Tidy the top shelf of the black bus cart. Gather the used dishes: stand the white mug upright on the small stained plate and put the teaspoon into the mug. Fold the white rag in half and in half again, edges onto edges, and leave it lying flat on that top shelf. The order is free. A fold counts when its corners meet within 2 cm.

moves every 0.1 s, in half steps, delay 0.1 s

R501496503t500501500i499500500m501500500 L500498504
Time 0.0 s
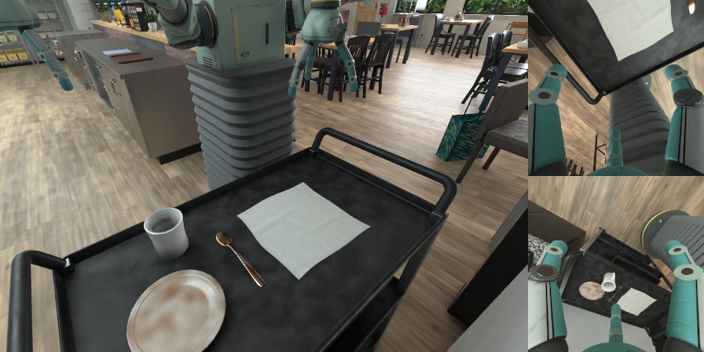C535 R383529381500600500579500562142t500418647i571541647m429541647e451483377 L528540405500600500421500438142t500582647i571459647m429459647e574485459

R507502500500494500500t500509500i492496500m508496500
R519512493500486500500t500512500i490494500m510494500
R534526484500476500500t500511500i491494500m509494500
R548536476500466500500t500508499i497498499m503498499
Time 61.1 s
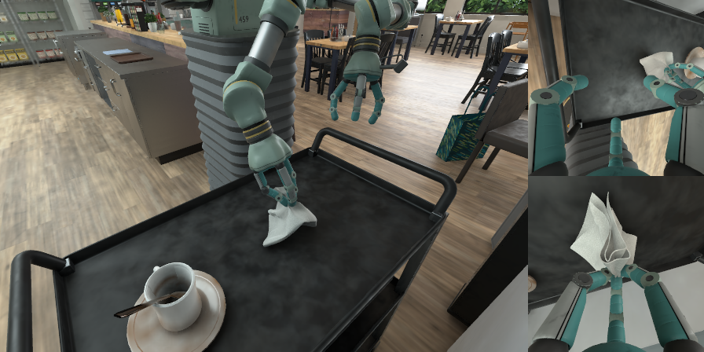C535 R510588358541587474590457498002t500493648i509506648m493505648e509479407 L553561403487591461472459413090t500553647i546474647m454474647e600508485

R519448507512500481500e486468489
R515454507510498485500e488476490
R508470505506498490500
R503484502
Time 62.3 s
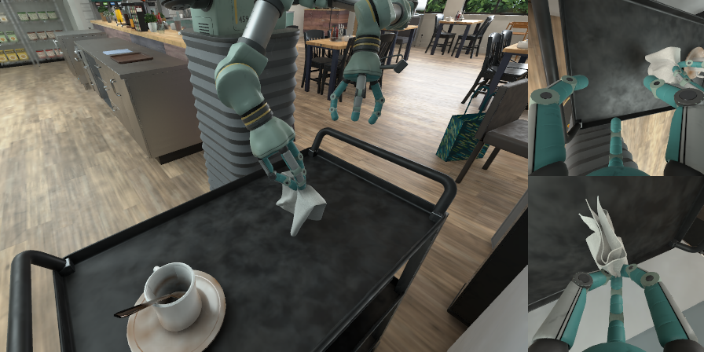C535 R513580359550584479585448495002t500493648i509506648m493505648e507473406 L553561403487591461472459413090t500553647i546474647m454474647e600508485

hold
hold
hold
hold
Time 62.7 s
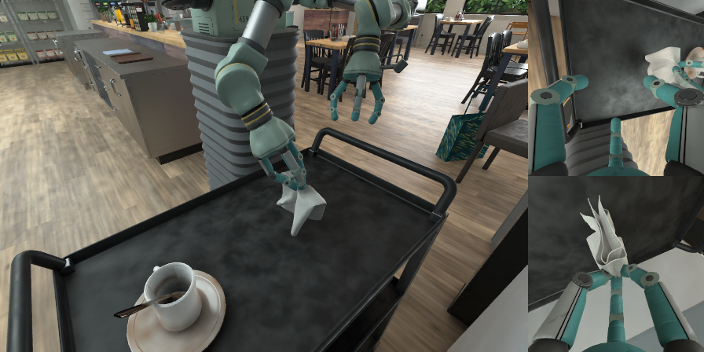C535 R513580359550584479585448495002t500493648i509506648m493505648e507473406 L553561403487591461472459413090t500553647i546474647m454474647e600508485

hold
hold
hold
R489512498
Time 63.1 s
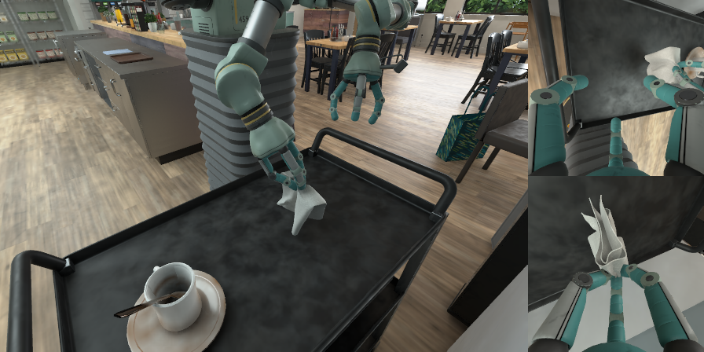C535 R513580359550584479585448495002t500493648i509506648m493505648e507473406 L553561403487591461472459413090t500553647i546474647m454474647e600508485

R478528493499502497500e497542486
R465538485e496558483
R456538480e495570482
R449532473502500497500e482562472
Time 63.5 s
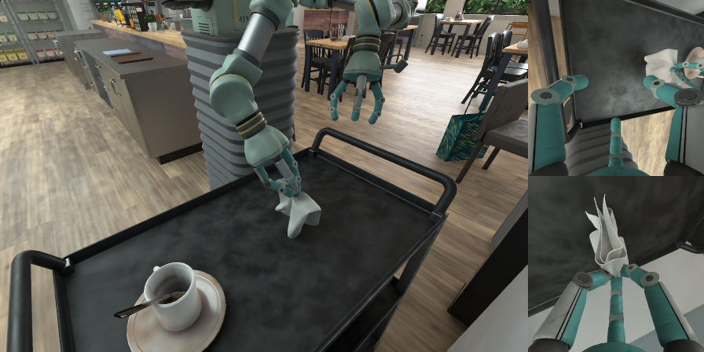C535 R509585357551584479585447495002t500493648i509506648m493505648e506481404 L554561403487591461472459413090t500553647i546474647m454474647e600508485

R443528471503500495500e476564466
R439528469505500489500e467572463
R439530469507500485500e465580466
R441534470509500482500e456594465
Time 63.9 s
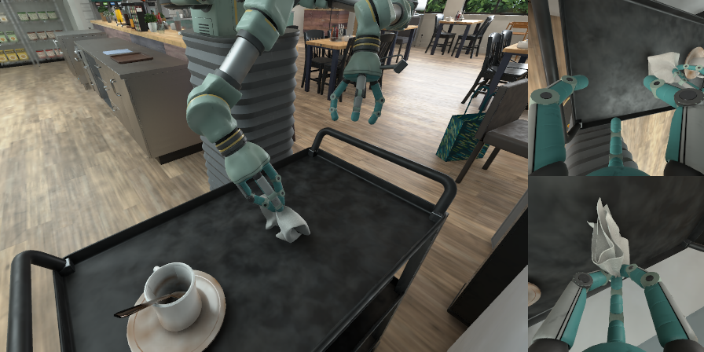C535 R499591351555581481582443493002t500493648i509506648m493505648e501493398 L553561403487591461472459413090t500553647i546474647m454474647e600508485

R444540472510500480500e449598468
R448542474511500479500e439596466
R449544475512500477500e429594467
R454546476512500477500e422592470
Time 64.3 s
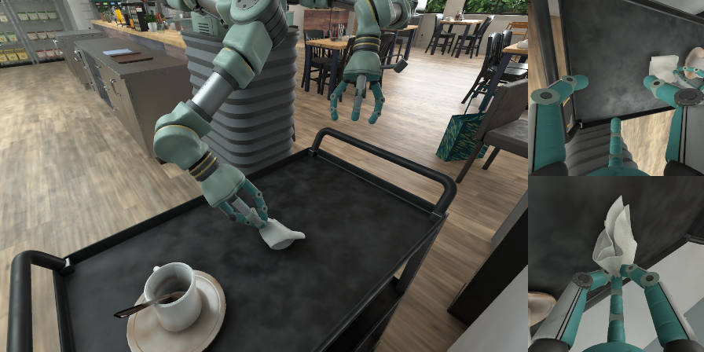C535 R490598346565575487574434489002t500493648i509506648m493505648e491509392 L553561403487591461472459413090t500553647i546474647m454474647e600508485

R456546477512500477500e418594477
R459544479512500477500e415590482
R461540483511500479500e415578485
R475524491507500485500
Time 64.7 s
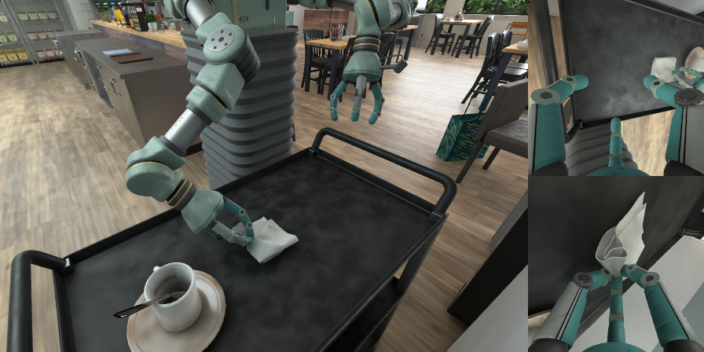C535 R483607342575566493564425484002t500493648i509506648m493505648e476525388 L553561403488591461472459413090t500553647i546474647m454474647e600508485

R488510497
hold
R501496503500502500500
hold
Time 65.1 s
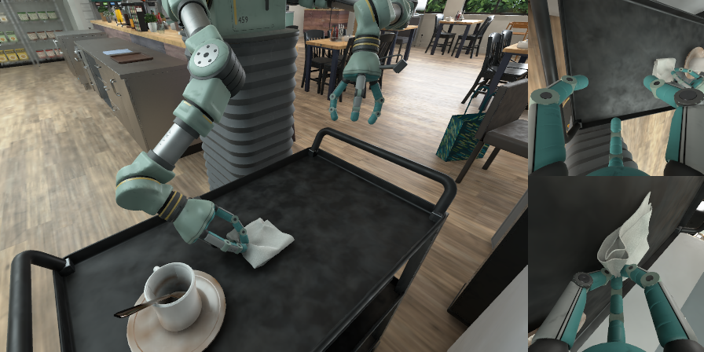C535 R481609342577564493562424483002t500493648i509506648m493505648e472527387 L553561403488591461472459413090t500553647i546474647m454474647e600508485

hold
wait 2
R500494504
R501494506
hold
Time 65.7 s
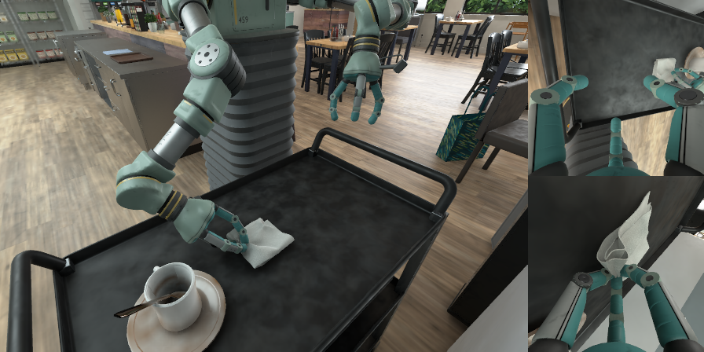C535 R481608342577564493562424482002t500493648i509506648m493505648e473527387 L553561403488591461472459413090t500553647i546474647m454474647e600508485

hold
hold
R512480510496500507500
R524462518491500514500
R537444523487500520500
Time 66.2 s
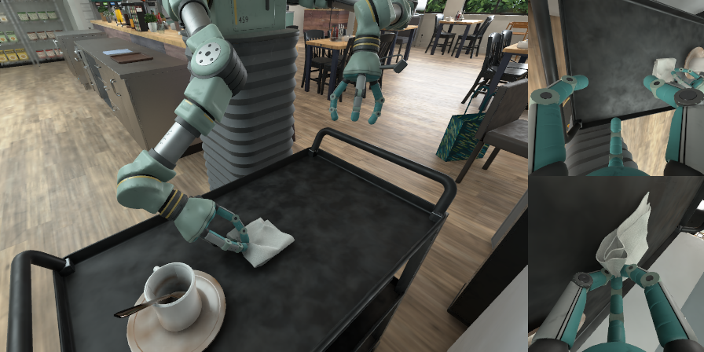C535 R482607342576565492563425483002t500493648i509506648m493505648e478524388 L553561403488591461472459413090t500553647i546474647m454474647e600508485

R542438527488500523500
R547438527488500523500
R548440528488500523500
R551446527489500521500
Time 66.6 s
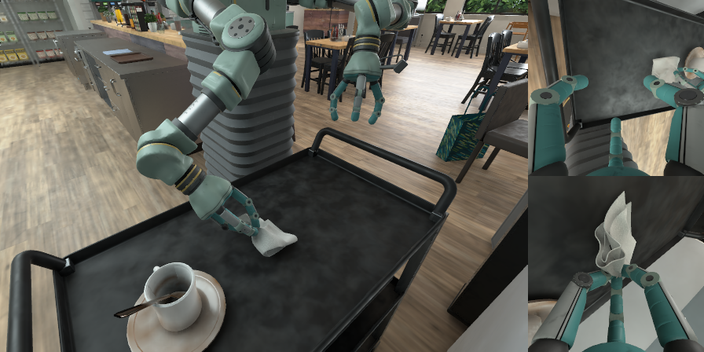C535 R490597346566574487573433488002t500493648i509506648m493505648e495513396 L553561403487591461472459413090t500553647i546474647m454474647e600508485

R554448527491500518500
R557452526490498515500
R558456525490498515500
R563460521493500512500
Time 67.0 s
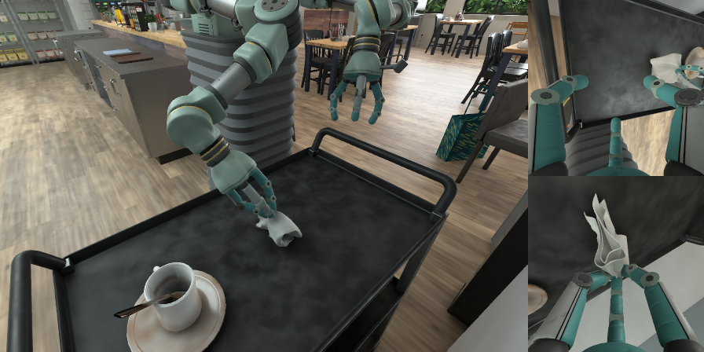C535 R499589350557580482580441492002t500493648i509506648m493505648e508506407 L553561403487591461472459413090t500553647i546474647m454474647e600508485

R564464519e540464549
R566468515498500503500e526436526
R567470514498500503500e513414506
R562472511e507410500 L497498501
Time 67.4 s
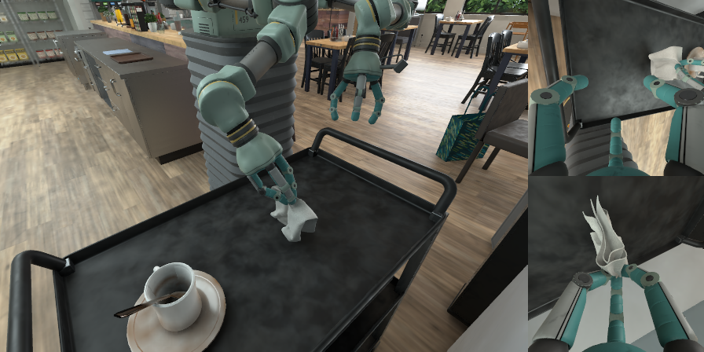C535 R511583353553582480583445494002t500493648i509506648m493505648e514496414 L554561403487591461472459413090t500553647i546474647m454474647e600508485

R553474510498500503500e503428502
R531484507e500458500
hold
hold
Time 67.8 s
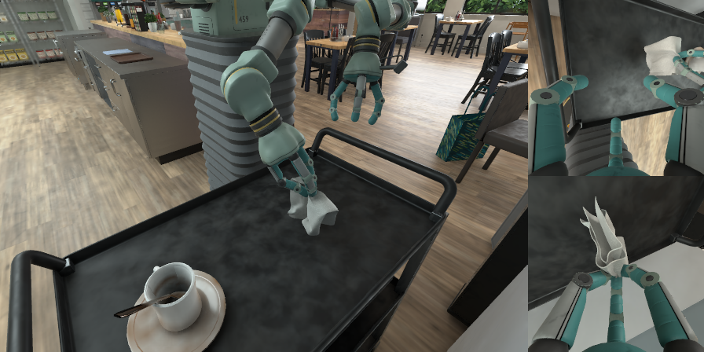C535 R519580354552583479584446494002t500493648i509506648m493505648e515485415 L554561403487591461472459413090t500553647i546474647m454474647e600508485

R499498502
R499498502
hold
hold
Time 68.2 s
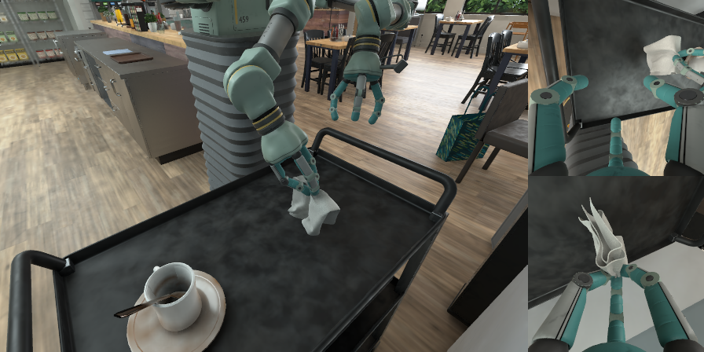C535 R520580354551583479584446494002t500493648i509506648m493505648e515485415 L553561403487591461472459413090t500553647i546474647m454474647e600508485

hold
hold
hold
hold
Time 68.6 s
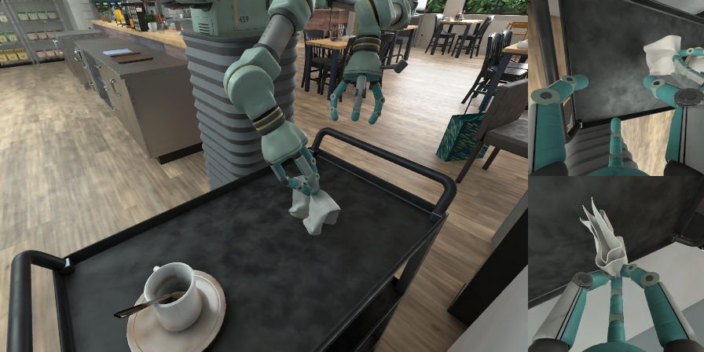C535 R520580354551583479584446494002t500493648i509506648m493505648e515485415 L554561403487591461472459413090t500553647i546474647m454474647e600508485

hold
hold
hold
hold
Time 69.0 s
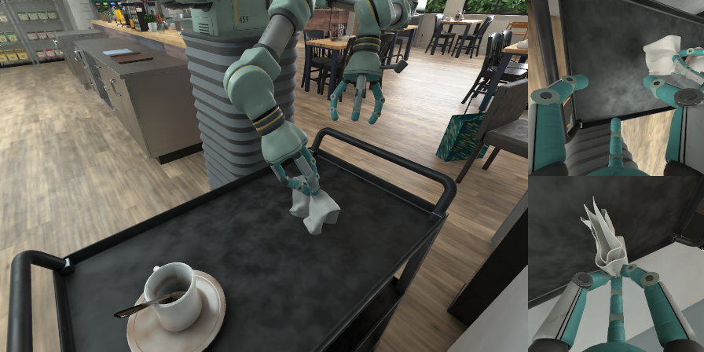C535 R520580354552583479584446494002t500493648i509506648m493505648e515486415 L553561403487591461472459413090t500553647i546474647m454474647e600508485

hold
hold
hold
hold
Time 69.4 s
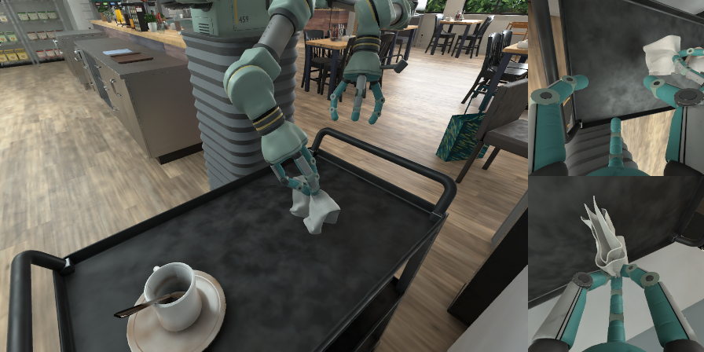C535 R520580354551583479584446494002t500493648i509506648m493505648e515486415 L554561403487591461472459413090t500553647i546474647m454474647e600508485

hold
hold
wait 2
R486508510
R475518517
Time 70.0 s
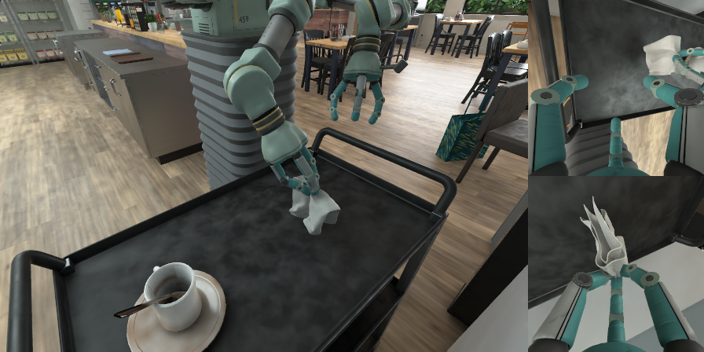C535 R520580354552583479584446494002t500493648i509506648m493505648e515486415 L554561403487591461472459413090t500553647i546474647m454474647e600508485

R465526523
R461526520
R459528509
R455530500
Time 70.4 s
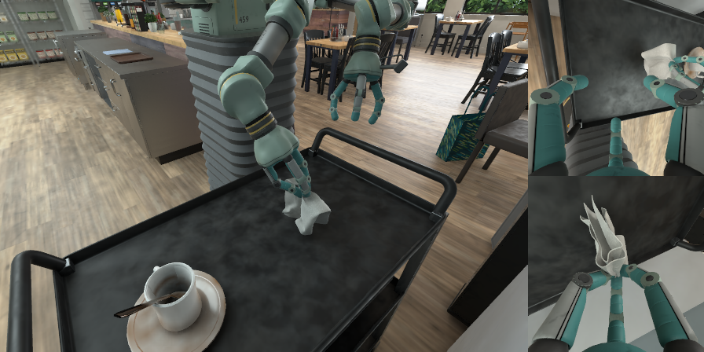C535 R514584358551583479584446494002t500493648i509506648m493505648e514490413 L553561403487591461472459413090t500553647i546474647m454474647e600508485

R454526487501500498500
R451524481502500497500
R445520475503500495500
R442520473504500493500e446522435
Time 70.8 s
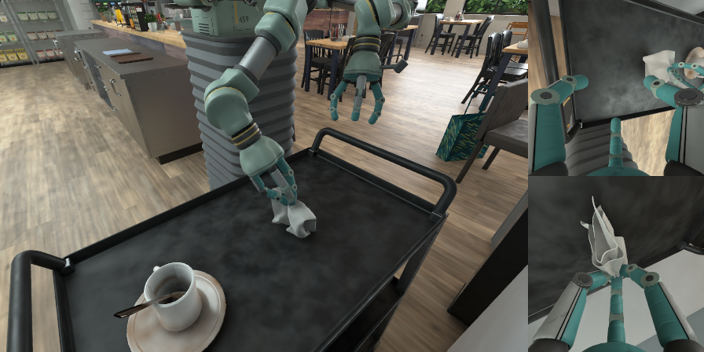C535 R506589355553583480584445494002t500493648i509506648m493505648e509494406 L554561403487591461472459413090t500553647i546474647m454474647e600508485

R443520471505500489500e440526434
R445522470507500485500e438540440
R445528470508500484500e439560450
R447532471511500483500e440574460
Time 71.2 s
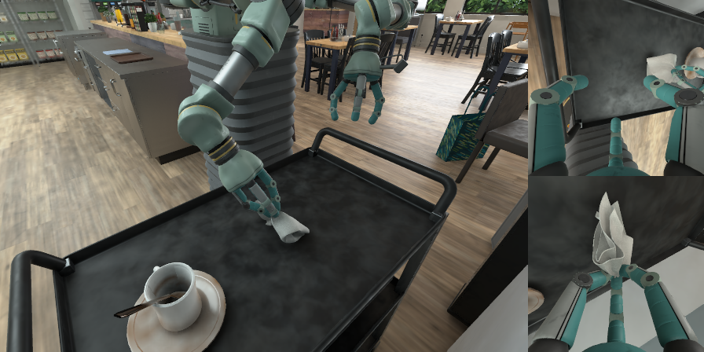C535 R497594350558580483580440492002t500493648i509506648m493505648e498500395 L553561403487591461472459413090t500553647i546474647m454474647e600508485

R449536475512500481500e437580465
R453536477510500480500e434584470
R454538478511500479500e428586476
R457538478511500479500e421580476
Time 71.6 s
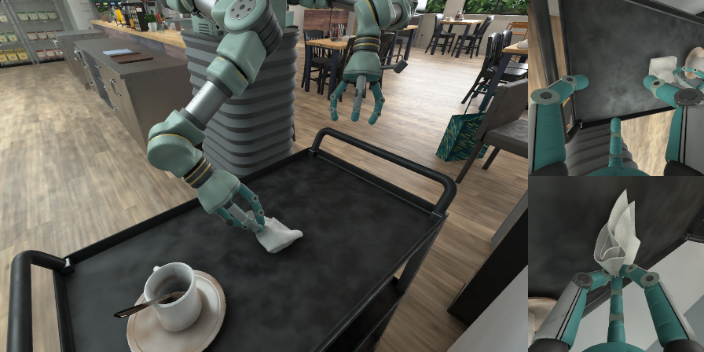C535 R488600346567573488572432488002t500493648i509506648m493505648e487514390 L553561403487591461472459413090t500553647i546474647m454474647e600508485

R460538482511500479500e417578481
R466536483510500480500e422574489
R476524492507500485500e446554496
R488510497
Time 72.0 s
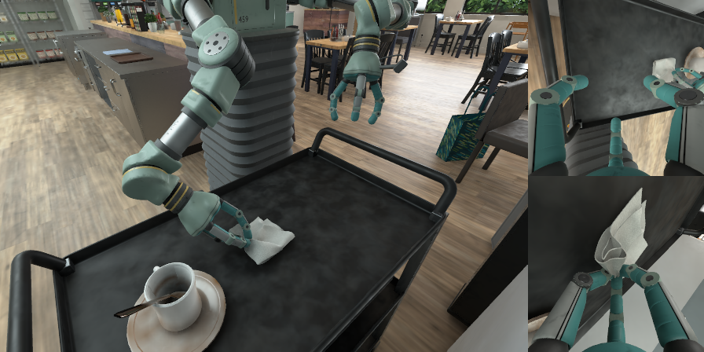C535 R482607342576565493563424483002t500493648i509506648m493505648e473527388 L553561403488591461472459413090t500553647i546474647m454474647e600508485

hold
hold
hold
hold
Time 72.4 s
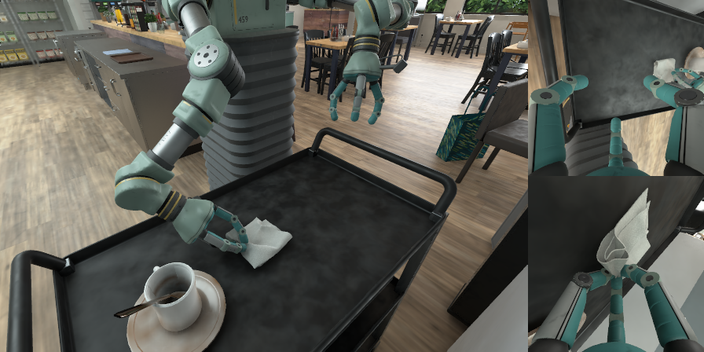C535 R481608342577564494562423483002t500493648i509506648m493505648e472527387 L553561403487591461472459413090t500553647i546474647m454474647e600508485

hold
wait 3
L485510493500492504500
L470522481501484510500
L450538466504474517500
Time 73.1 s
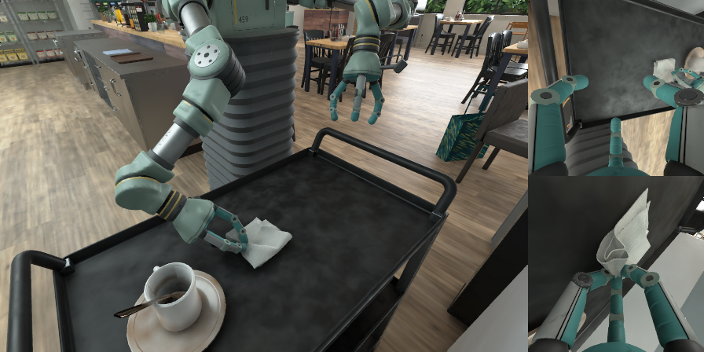C535 R481608342577564493562423483002t500493648i509506648m493505648e472527387 L552562402487591461475459412090t500553647i546474647m454474647e598510483

L438546456506470520500
L431552452505466522500
L429554451504464524500
L428556453504464524500
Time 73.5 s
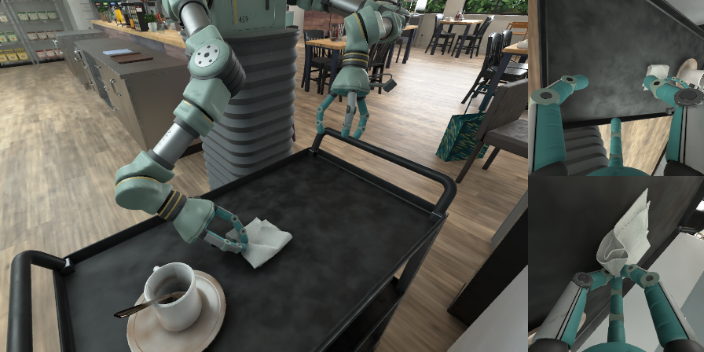C535 R481608342577564493562423483002t500493648i509506648m493505648e472527387 L541570394483591461496460408090t500553647i546474647m454474647e589519475

L428556453504464524500
L430556454504464524500
L433556453504464524500
L436554455503468521500
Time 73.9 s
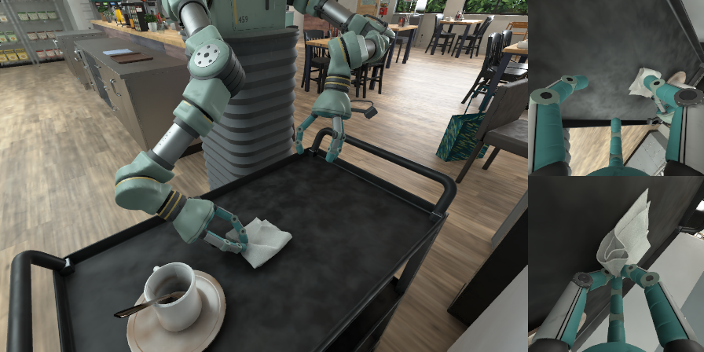C535 R481608342577564493562423483002t500493648i509506648m493505648e472527387 L529581385479589460522465409090t500553647i546474647m454474647e576530468

L441554458503474518500
L447552464501480513500
L449552468503484511500
L451552469501486510500
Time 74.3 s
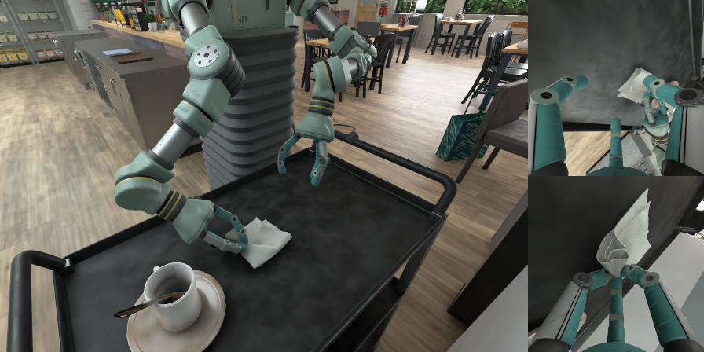C535 R481608342577564493562423483002t500493648i509506648m493505648e472527387 L518591378476588459540470413090t500553647i546474647m454474647e564538464

L451552469501486510500e433518475
L458550473500486507500e437512477
L464540478500488507500
L478524486
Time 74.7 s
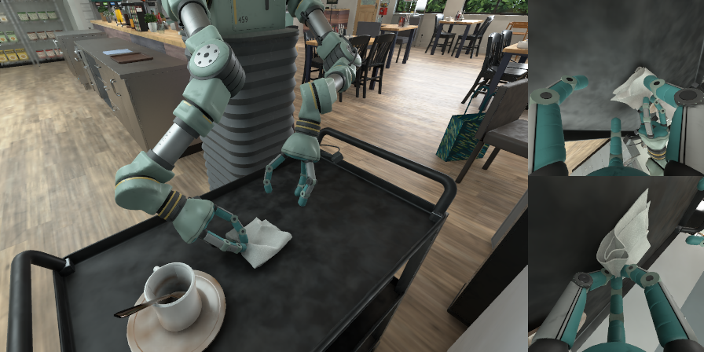C535 R481608342577564493562423483002t500493648i509506648m493505648e472527388 L510600372474587458549474417090t500553647i546474647m454474647e553541461

hold
L499498502
hold
hold
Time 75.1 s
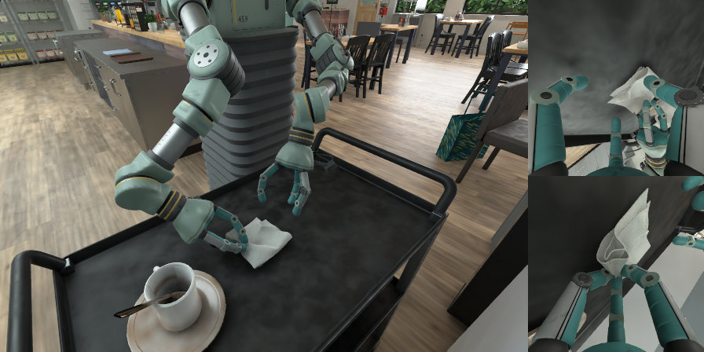C535 R481608342577564493562423483002t500493648i509506648m493505648e472527388 L507603370474587457551475418090t500553647i546474647m454474647e551541460

hold
hold
L502496504
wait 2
L490496496496500502500t500492500i493504500m507504500
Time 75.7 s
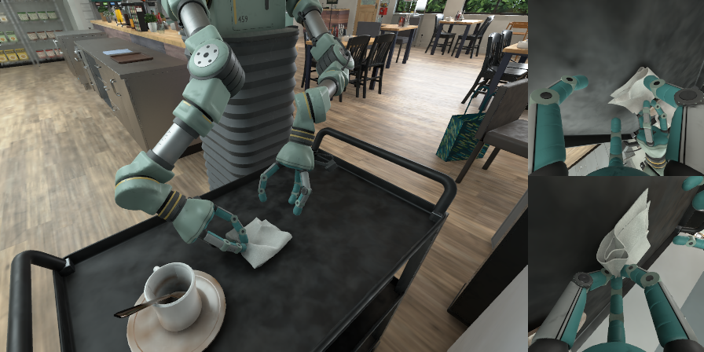C535 R481608342577564493562423483002t500493648i509506648m493505648e472527388 L508603370474587457551475418090t500553647i546474647m454474647e551541460

L481498488493500503500t500488500i490506500m510506500
L471498482492502505500t500488500i490506500m510506500
L470498481492502505500t500489500i490506500m510506500
L470498481491502506500t500493498i491505498m509505498
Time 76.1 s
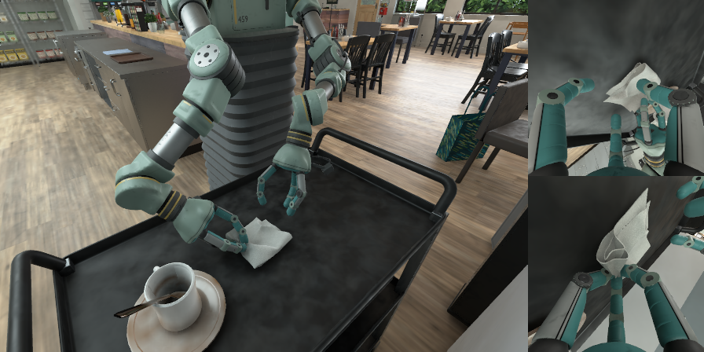C535 R481608342577564493562423483002t500493648i509506648m493505648e472527388 L504603367471584455551473418065t500539647i535480647m465480647e547542459

L472498480490502505500t500497500i498501500m502501500
L474498481490502505500t500494499i494504499m506504499
L474498481490502505500t500487497i486508496m515508496
L471498482491502506500t500497499i496502499m504502499
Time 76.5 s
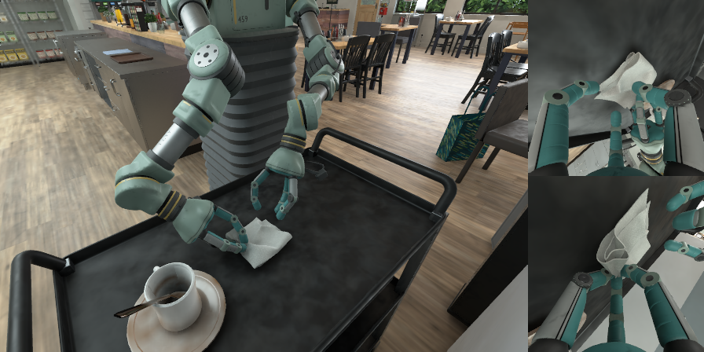C535 R481608342577564493562423483002t500493648i509506648m493505648e472527388 L499603363468581450551470419045t500530645i526485645m473485645e542543458

L473496483492502505500t500505501i504497501m496497501
L481496488493502503500i508495503
L490496496
hold
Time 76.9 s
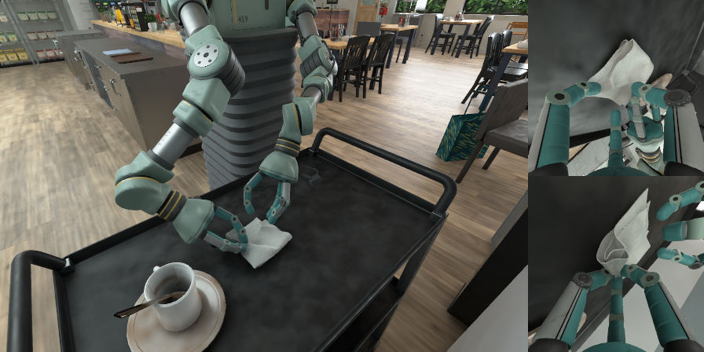C535 R481608342577564493562423483002t500493648i509506648m493505648e472527388 L495603360465578448550468420053t500535646i530483646m470483646e538543457

hold
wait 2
L497500508
L495506508
L494510510
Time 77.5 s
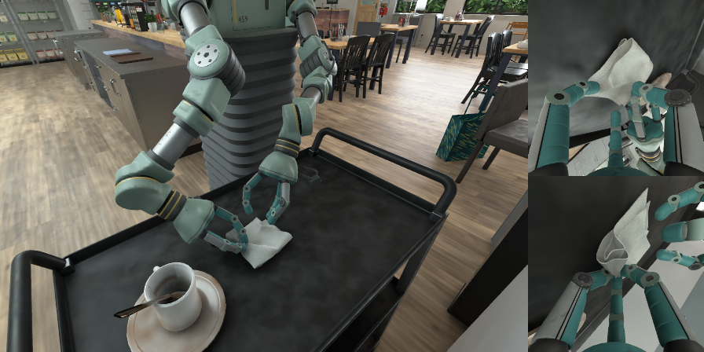C535 R481608342577564493562423483002t500493648i509506648m493505648e472527388 L495604360465578447550468420054t500535646i530482647m470482646e537543457

L495512508
L497514508
L499514506
hold
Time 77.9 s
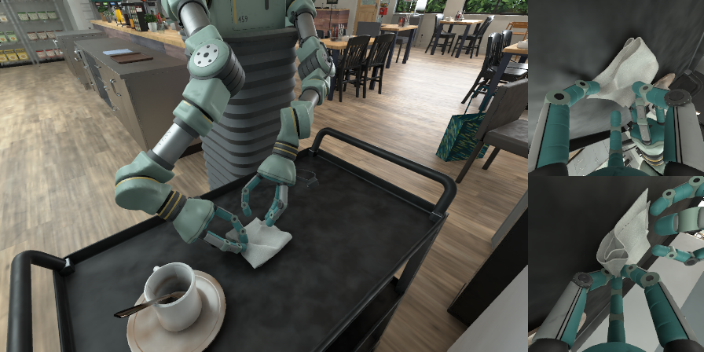C535 R481608342577564493562423483002t500493648i509506648m493505648e472527388 L494607361465578447550468420054t500535646i530482647m470482646e536544458

hold
hold
L500500504i502499500
hold
L500500504i503499500
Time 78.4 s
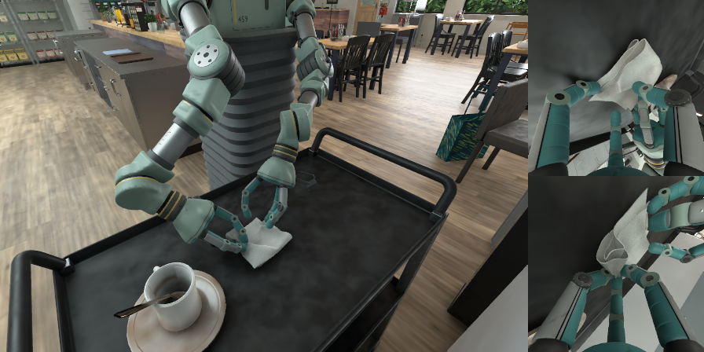C535 R481608342577564493562423483002t500493648i509506648m493505648e472527388 L494608361465578448550468420053t500535646i529483646m470482646e535544458

Li504498501
hold
Li505498501
hold
R501496503500502500500 Li506497502
R500496504500506500500
R501496506500512500500 Li506497502
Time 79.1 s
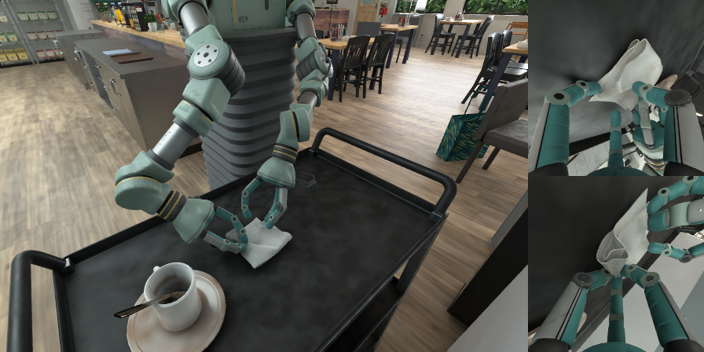C535 R481608342577564493562423482002t500493648i509506648m493505648e473527388 L494608361465578448550468420053t500535646i529483646m470482646e535544458

R501496506500516500500 Li506497502
R501496506500518500500
R501496506500520500500 Li507496502
R501496506500520500500e524506515
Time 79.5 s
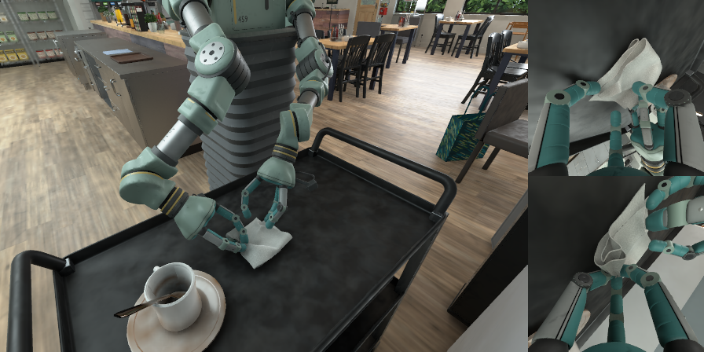C535 R481608342576564485559423475002t500493648i509506648m493505648e476526389 L494608361465578448550468420054t500535646i529483646m470482646e535544458

R501496506500520500500
R501498506500518500500e524514522
R500496504500518500500
R500496504500516500500 Li508496501
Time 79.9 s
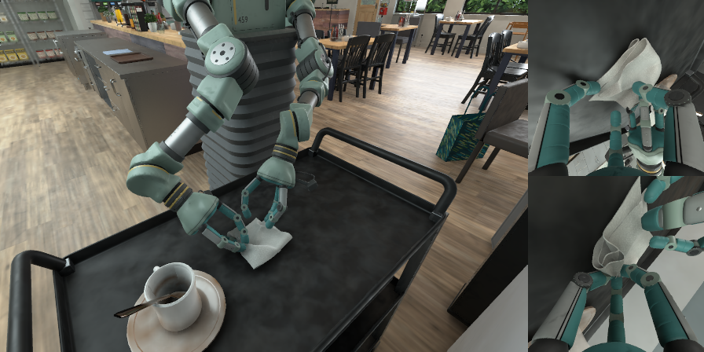C535 R481608342573564476556424468002t500493648i509506648m493506648e481528392 L494607361465578448550468420054t500535646i530483647m470482646e535544457

R500496504
hold
R501496503500502500500 Li508495502
hold
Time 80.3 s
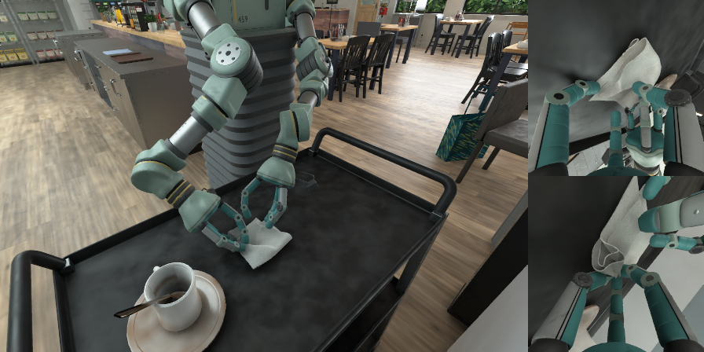C535 R481608342572564473555424466002t500493648i509506648m493506648e482527393 L494607361465578447550468420054t500535646i530483646m470482646e535544457

hold
Li508495502
hold
R499496502500494500500 L505490508i509495502
R499496502500490500500 L509478508501498503500t500505500i513493501m496498500
R499496502500488500500 L515474510502494508500t500508500i516491500m493496500
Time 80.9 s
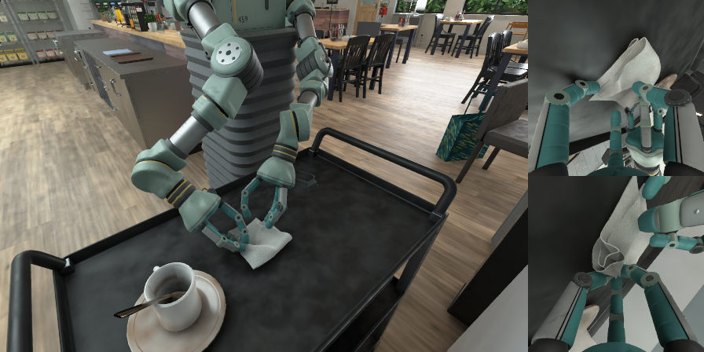C535 R481608342572564474555424466002t500493648i509506648m493506648e481527392 L494607361465578448550468420056t500535646i532481647m470482646e536544458

R501496503498490499500 L517476511505490518500i514492499
R501496503498490499500 L519482512507486526500i504498499
R501496503500490500500 L522484514510482532500i495503499
R499496502499490502500 L524488515511478535500i492504500
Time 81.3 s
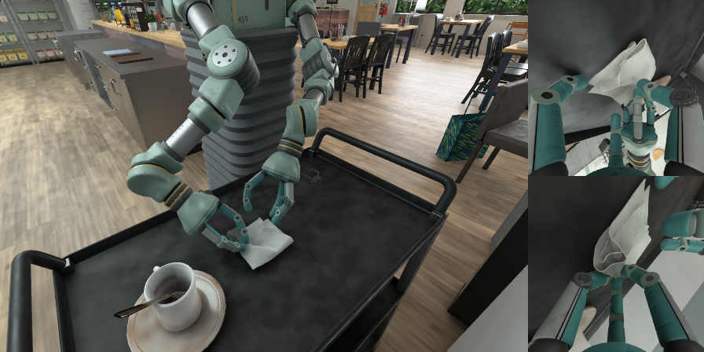C535 R481608342574563478557423471002t500493648i509506648m493506648e480528392 L497604362460576448558477422076t500543646i545474647m463478646e541545460

R499496502499490502500 L525488513511478535500i493503500
R499496502500490500500 L525490513511478535500i496502500
R499496502500490500500 L525488513511480535500
R499496502500490500500 L525488513511478535500
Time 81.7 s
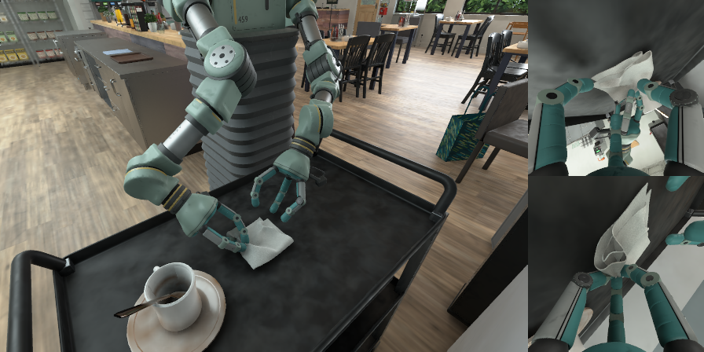C535 R481608342575564483559424474002t500493648i509506648m493505648e478529391 L501602364452570447571497430070t500543646i538478647m463478646e545548464

R499496502500490500500 L523488512511478535500
R499496502500490500500 L525490513513478536500
R499496502500490500500 L523490512513480536500
R499496502500490500500 L524490515511480535500
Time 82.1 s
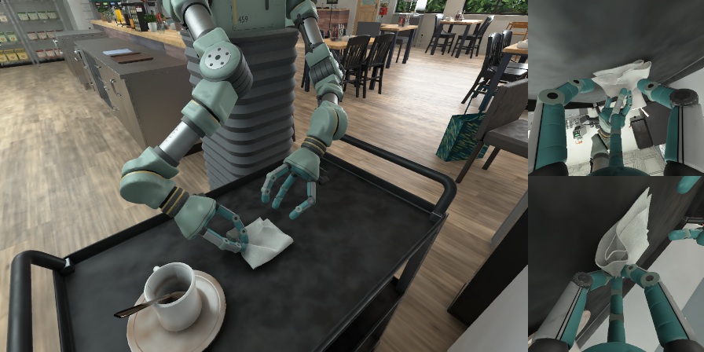C535 R481608342576564488561424478002t500493648i509506648m493505648e476529390 L505600365444563446578518441070t500543646i537478647m463478646e547551467

R501496503500490500500 L522490514509480534500
R501496503498492499500 L520490513510480530500
R501496503498492499500 L517492511507484526500
L511494509505490515500
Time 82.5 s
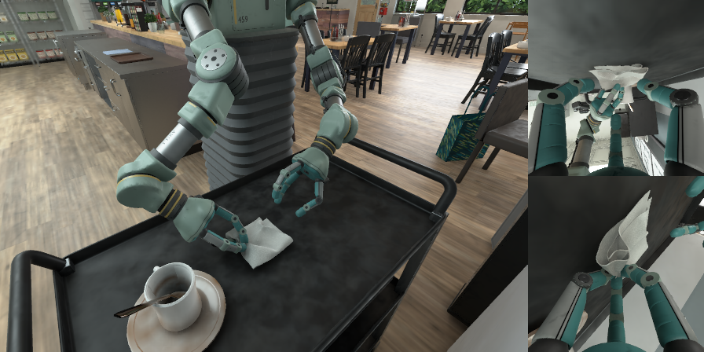C535 R481608342577564492562423481002t500493648i509506648m493505648e474530390 L509599367439555443579538452070t500543646i537478647m463478646e548554471

hold
hold
hold
R504486505503490502500
